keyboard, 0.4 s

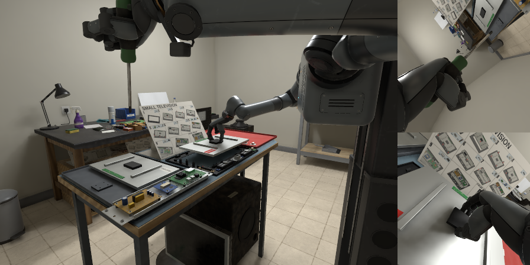R 89 292 1127, -1 100 0, -78 -1 62, 42, tips 16 17 123, 26 75 124, 6 75 124, -14 43 56. L -193 -84 397, -99 12 -12, 10 -13 -99, 0, tips 23 -36 94, 25 -44 66, 6 -38 66, -13 -38 60. Base. Camera 370, 0 22 98, 100 1 0

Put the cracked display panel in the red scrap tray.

R> d44 r1 w49 e3 x15
